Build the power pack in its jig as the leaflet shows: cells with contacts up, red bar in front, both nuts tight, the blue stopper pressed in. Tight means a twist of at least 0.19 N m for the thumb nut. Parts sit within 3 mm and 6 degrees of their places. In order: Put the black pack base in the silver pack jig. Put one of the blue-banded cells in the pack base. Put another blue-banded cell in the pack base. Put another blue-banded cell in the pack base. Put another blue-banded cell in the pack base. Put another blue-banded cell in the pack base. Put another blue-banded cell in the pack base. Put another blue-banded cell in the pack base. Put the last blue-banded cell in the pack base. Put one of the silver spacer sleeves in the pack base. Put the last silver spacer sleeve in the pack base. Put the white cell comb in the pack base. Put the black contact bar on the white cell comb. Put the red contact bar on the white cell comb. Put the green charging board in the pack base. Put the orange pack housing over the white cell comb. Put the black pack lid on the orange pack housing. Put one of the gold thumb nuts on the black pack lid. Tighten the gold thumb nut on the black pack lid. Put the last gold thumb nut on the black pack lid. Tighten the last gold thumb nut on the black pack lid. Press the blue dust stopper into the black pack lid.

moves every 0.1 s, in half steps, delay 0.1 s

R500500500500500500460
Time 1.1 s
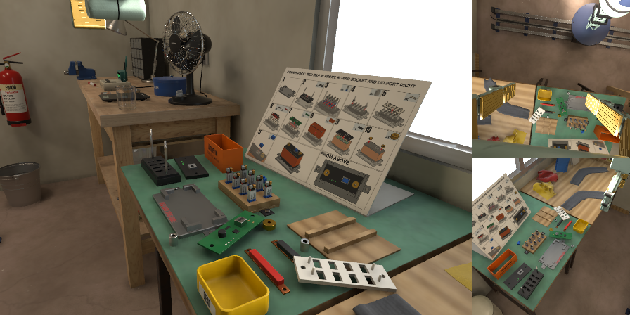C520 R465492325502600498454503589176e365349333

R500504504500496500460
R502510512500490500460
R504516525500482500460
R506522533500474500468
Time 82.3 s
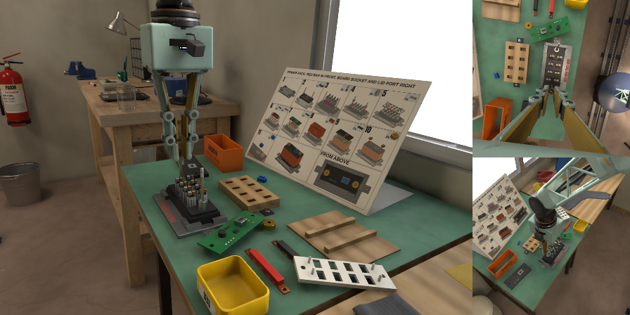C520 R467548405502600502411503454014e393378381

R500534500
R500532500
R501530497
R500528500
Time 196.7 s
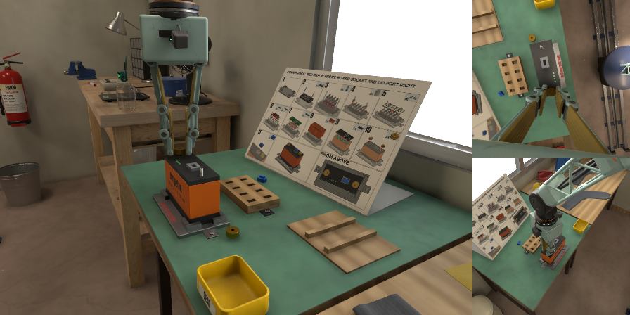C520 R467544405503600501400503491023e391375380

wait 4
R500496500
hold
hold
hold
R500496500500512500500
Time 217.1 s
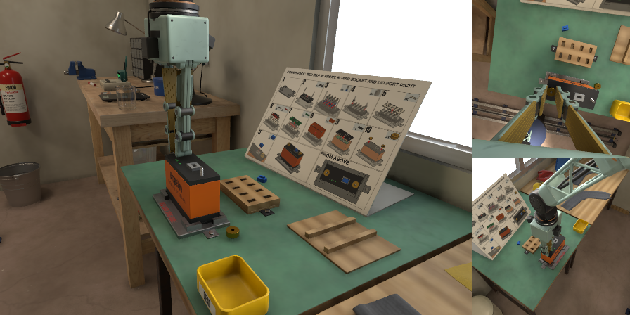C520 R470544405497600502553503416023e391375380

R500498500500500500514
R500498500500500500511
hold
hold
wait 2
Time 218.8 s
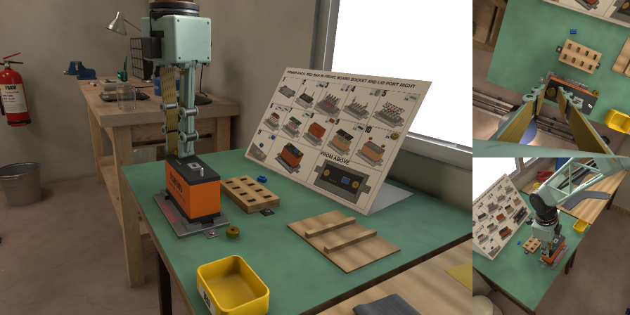C520 R470544405497600502570503429034e391375380

R500500500500420500500
R500500500500418500500
R500500500500418500500
R500500500500418500500
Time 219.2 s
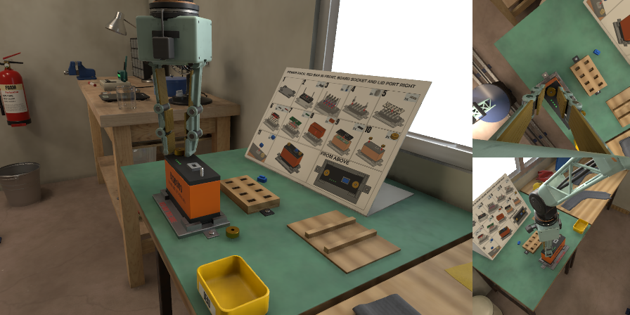C520 R470544406497600500598503479034e391375380

R500500500500416500500
R501500502500416500500
R501500502500418500500
R502502499500418500500
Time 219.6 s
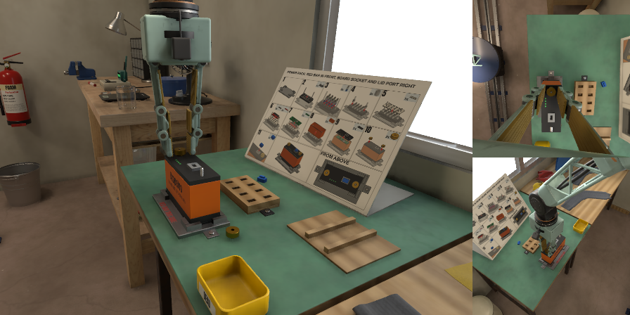C520 R470544407497600498591503540034e391375380

R501500497500418500500
R500500500500418500500
R498498501500418500500
R500500500500418500500
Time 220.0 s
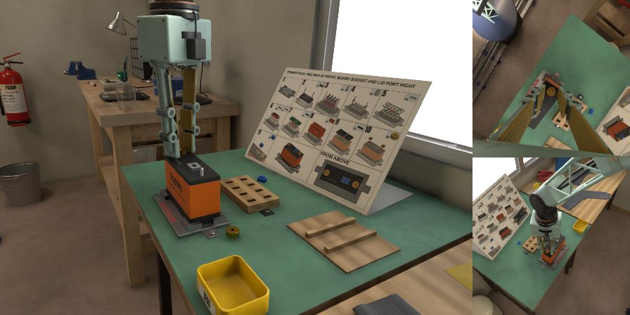C520 R469544408499600497551503586034e391375380

R500500500500416500500
R500500500500416500500
R498500501500418500500
R500500500500418500500
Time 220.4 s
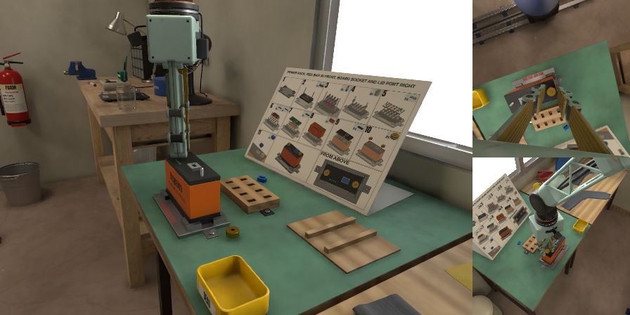C520 R468544408501600497492503600034e391375380

R500500500500418500500
R499500498500418500500
R497500499500418500500
R500500500500416500500
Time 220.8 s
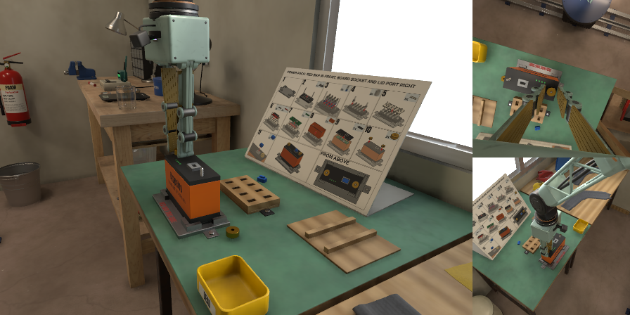C520 R467544407503600498436503577034e391375380

R500500500500418500500
R499500498500418500500
R500500500500418500500
R500500500500416500500
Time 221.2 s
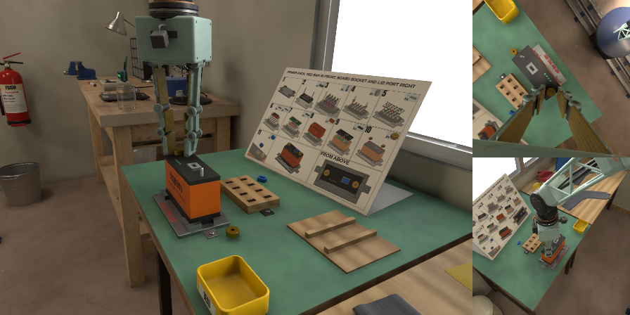C520 R466544406503600500403503525034e391375380

R500500500500416500500
R500500500500418500500
R500500500499418498500
R500500500499418498500
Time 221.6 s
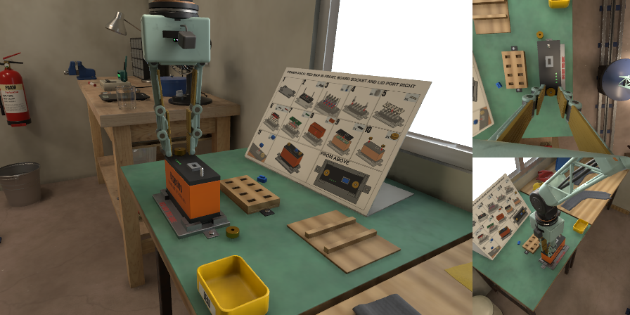C520 R467544405502600502407503464034e391375380

R498500501500416500500
R500500500500418500500
R500500500500418500500
R500498500500420500500
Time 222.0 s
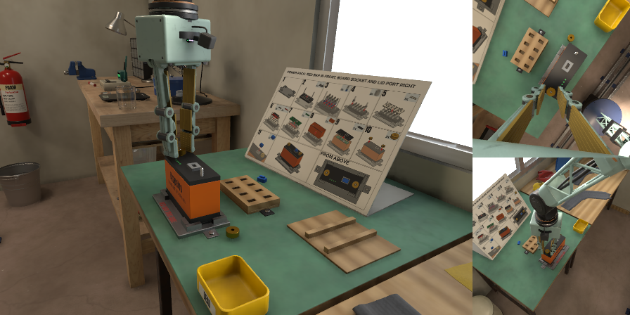C520 R468544404501600503445503417034e391375380

R500500500500424500500
R500502500500440500500
R500502500500462500500
R500502500500482500500
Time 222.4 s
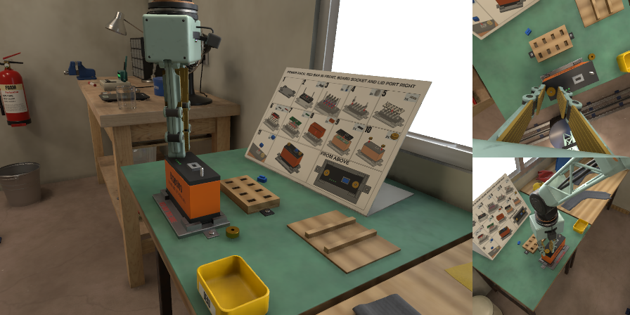C520 R468544404500600503496503400034e391375380

R500500500500494500500
hold
hold
hold
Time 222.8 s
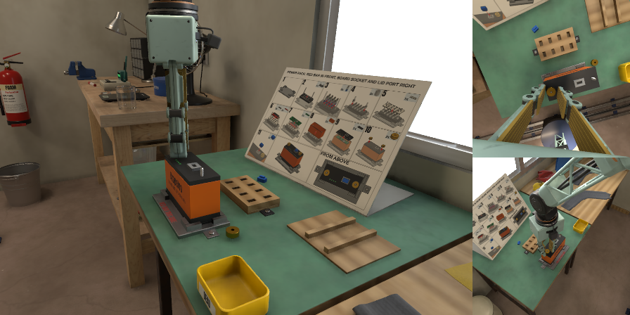C520 R469545404499600503504503400034e391375380

R500500500500500500485
hold
hold
hold
hold
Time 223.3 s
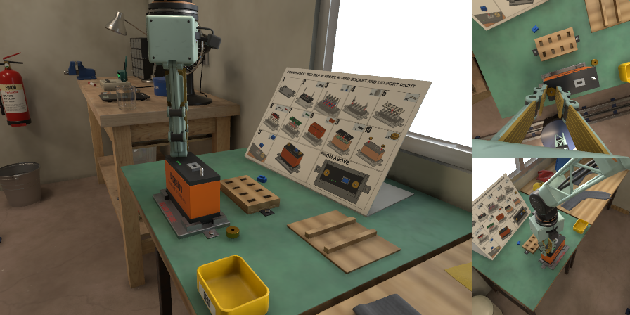C520 R469545404499600503504503400024e391375380

hold
R500500500500500500494
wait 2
R500500500500514500500
R500500500500530500500
R500500500500546500500
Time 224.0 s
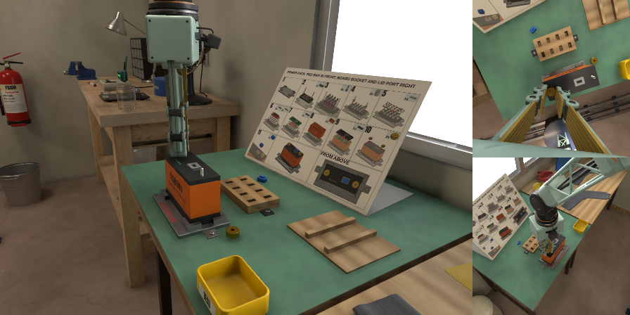C520 R469545404500600503497503400023e391375380

R500500500500558500500
R502500499500570500500
R502500499500576500500
R500500500500580500500
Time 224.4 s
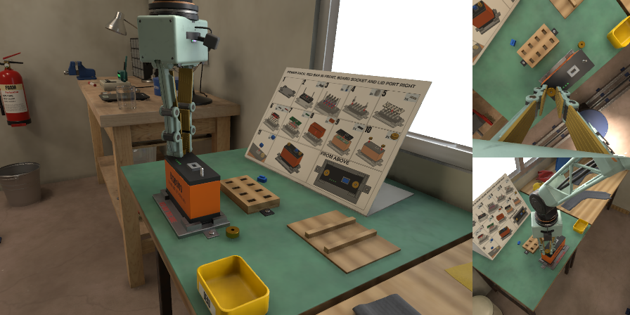C520 R468545404501600503453503412023e391375380

R500500500500580500500
R500500500500580500500
R500500500500580500500
R500500500500580500500
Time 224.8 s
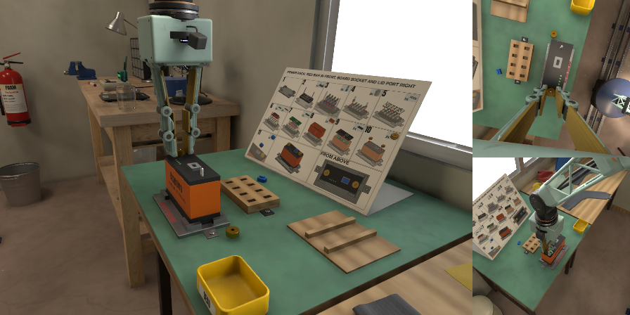C520 R467545405503600502412503453023e391375380

R501500502500578500500
R500500500500572500500
R500500500500566500500
R500500500500552500500
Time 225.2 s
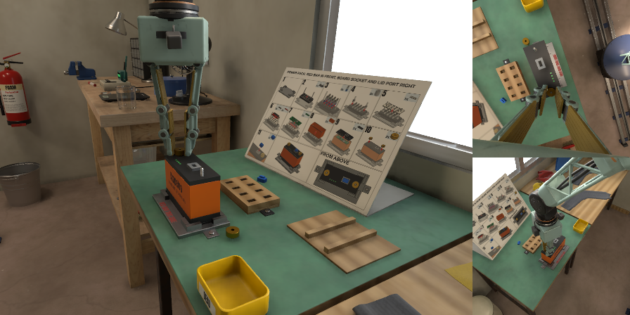C520 R467545406503600500400503508023e391375380

R500500500500536500500
R500500500500520500500
hold
hold
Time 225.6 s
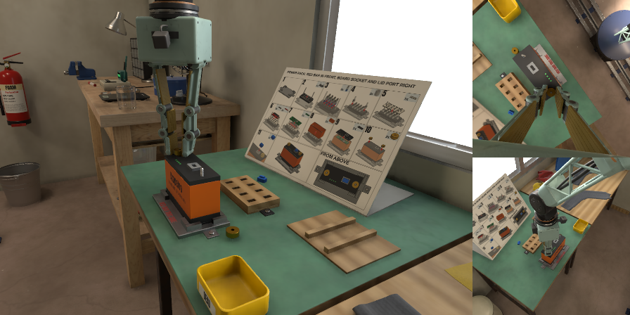C520 R467545406503600499405503531023e391376380

R500500500500512500500
R500500500500528500500
R500500500500546500500
R500500500500558500500
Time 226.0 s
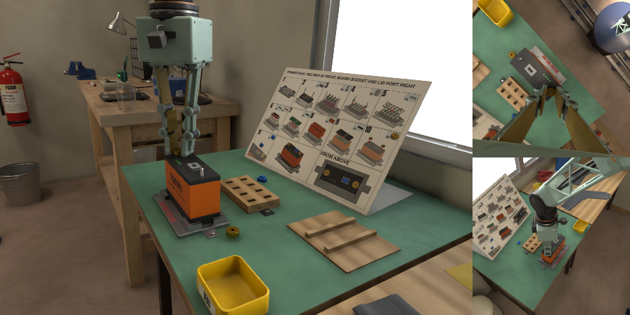C520 R467545406503600499410503544023e391376380

R500500500500570500500
R500500500500578500500
R500500500500580500500
R500500500500580500500
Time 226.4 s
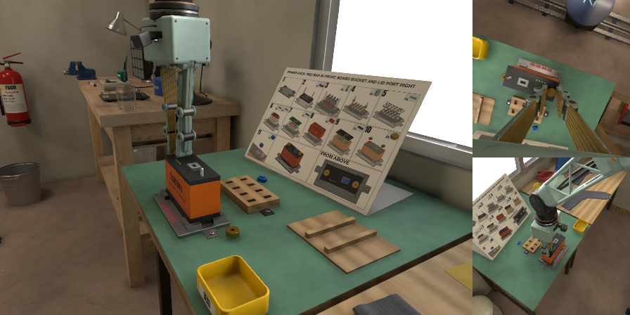C520 R467545407502600498444503583023e391376380

R500500500500582500500
R500500500500582500500
R500500500500582500500
R499500498500580500500
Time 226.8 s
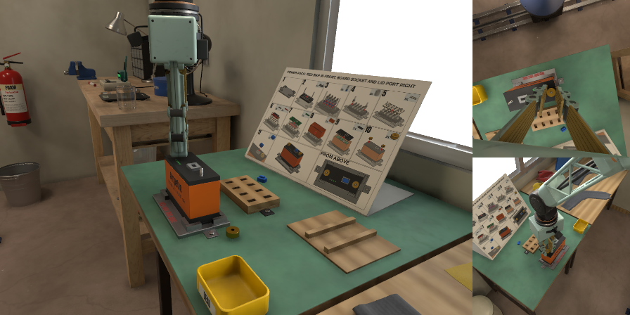C520 R468545408500600497501503600024e391376380

R499498498500574500500
R500498500500566500500
R500498500500554500500
R499500498500538500500
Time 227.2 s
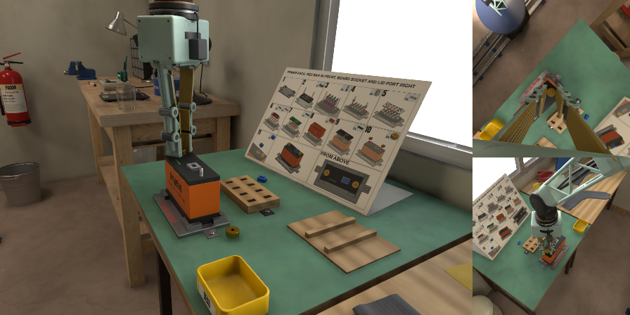C520 R469545408499600497550503586024e391375380

R499500498500520500500
hold
hold
R500500500500514500500
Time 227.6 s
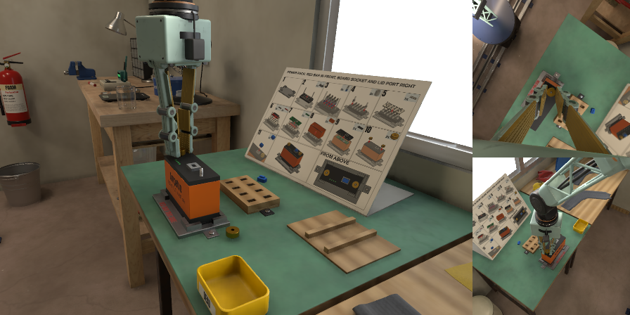C520 R469545408498600498561503579023e391375380

R500500500500528500500
R500500500500544500500
R500500500500558500500
R500500500500572500500
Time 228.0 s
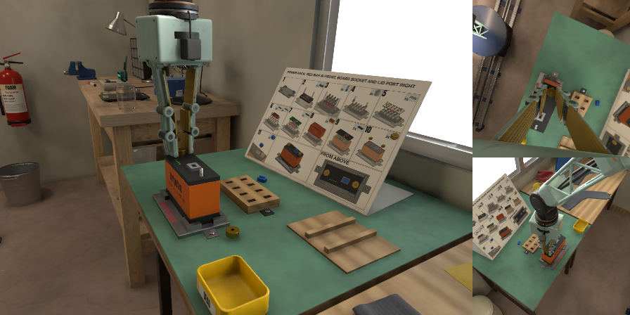C520 R469545407498600498578503562024e391375380

R499500498500580500500
R499500498500580500500
R500500500500580500500
R501500502498580501500
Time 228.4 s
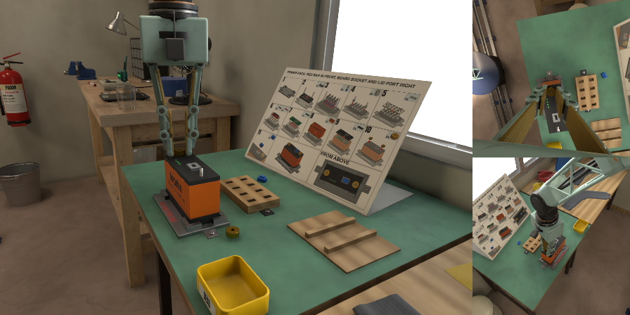C520 R470545406497600500600503510024e391375380

R498500501498582501500
R498500501500582500500
R498500501502580499500
R500500500500574500500
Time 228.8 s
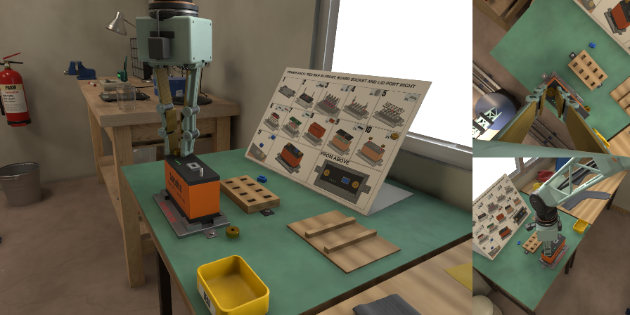C520 R470545406497600501587503451024e391375380

R500500500500566500500
R500500500500552500500
R500500500500538500500
R500500500500520500500
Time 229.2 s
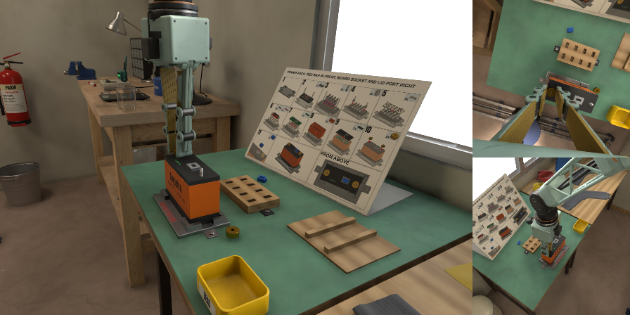C520 R469545405498600502558503419024e391375380

R500500500500506500500
hold
R500500500500500500500
R500500500500500500515
R500500500500500500510
hold
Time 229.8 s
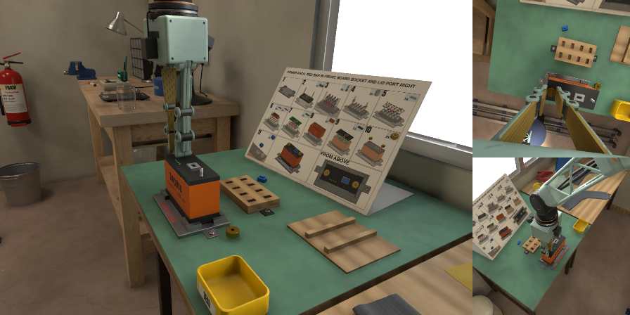C520 R469545405498600502553503416023e391375380

hold
hold
hold
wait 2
R500500500500486500500
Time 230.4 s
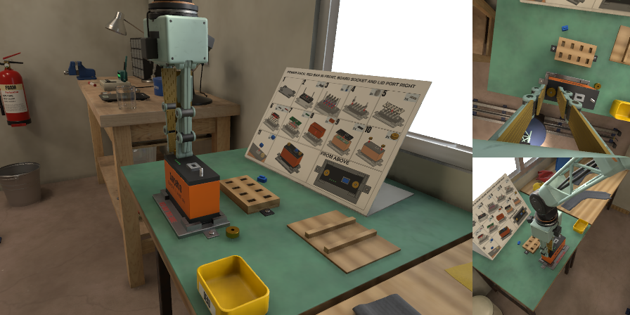C520 R469545405498600502553503416034e391375380

R500500500500468500500
R500500500500450500500
R500500500500436500500
R500500500500426500500
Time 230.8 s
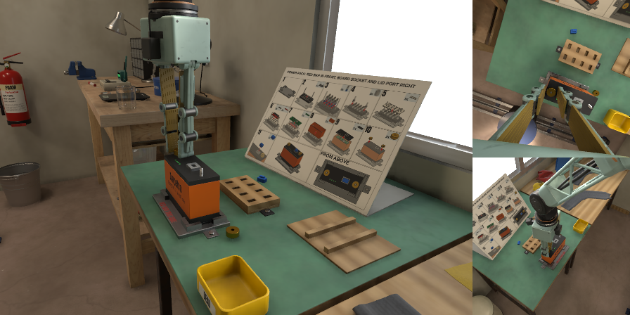C520 R470545405498600502570503429033e391375380

R500498500500420500500
R500498500500416500500
R500500500500416500500
R500502500500418500500
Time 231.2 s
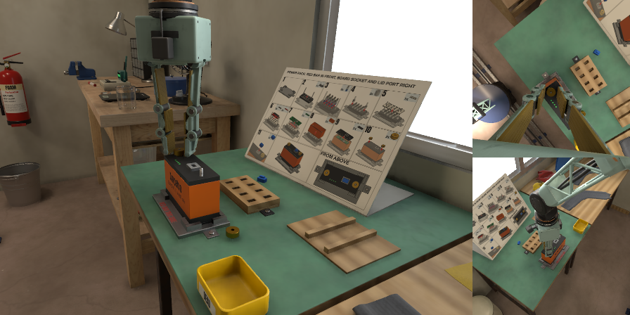C520 R470544406497600500598503480033e391375380

R500502500500418500500
R500500500500418500500
R500500500500418500500
R500500500500416500500
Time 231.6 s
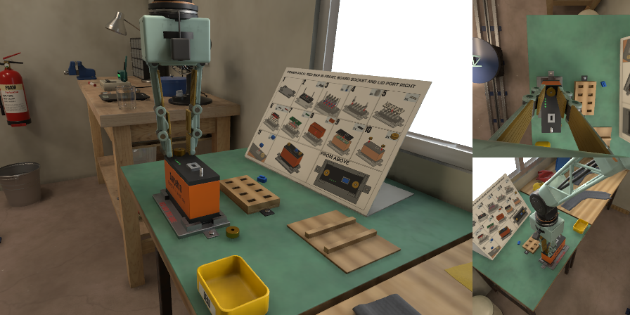C520 R470545407498600498592503540033e391375380

R500500500500416500500
R502500499500418500500
R502500499500418500500
R500500500500418500500
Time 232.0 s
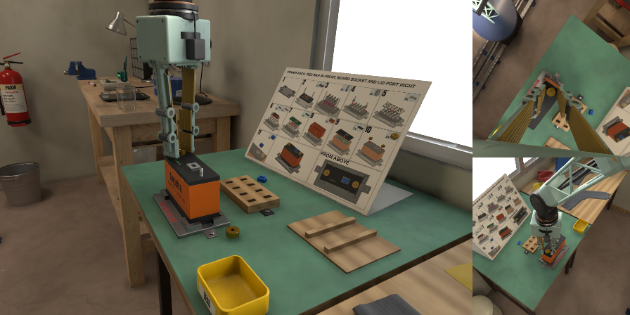C520 R469545408499600497551503586033e391375380

R498500501500418500500
R498500501500418500500
R500500500500418500500
R502500499499418498500
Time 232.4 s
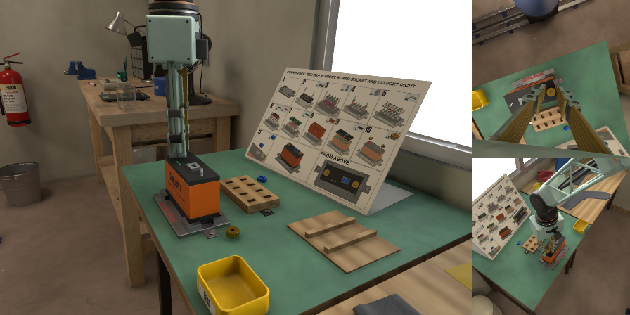C520 R468545408501600497492503600033e391375380

R502500499499416498500
R500500500500416500500
R500500500500418500500
R500500500500418500500
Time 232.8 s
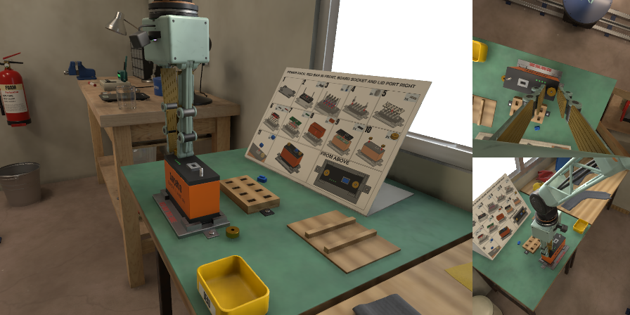C520 R467545407503600498435503576033e391375380

R498500501500418500500
R500502500500418500500
R500500500500418500500
R500500500500418500500
